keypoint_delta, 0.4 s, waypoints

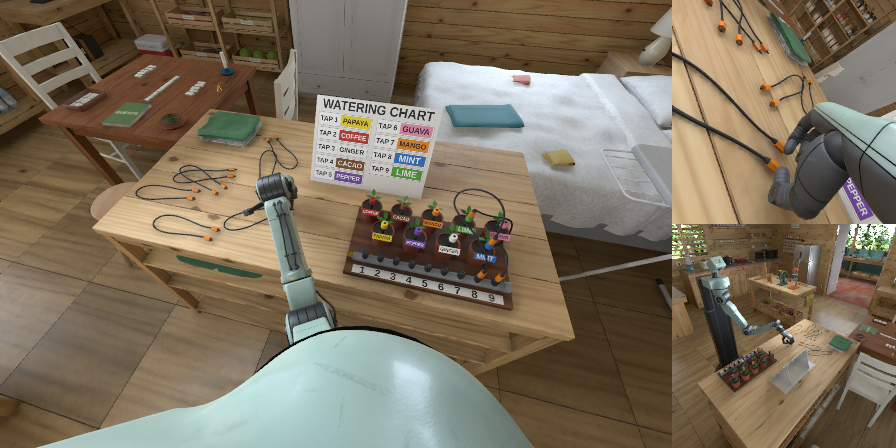R -162 701 614, 21 97 11, -30 -4 95, 11, tips 22 35 129, 24 78 131, 8 52 90, -13 48 80. Base. Camera 1548, 0 79 61, 100 0 0

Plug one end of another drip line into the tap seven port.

R505520496499501495497501504t500500500i500500500m500500500r500500500 B500500500
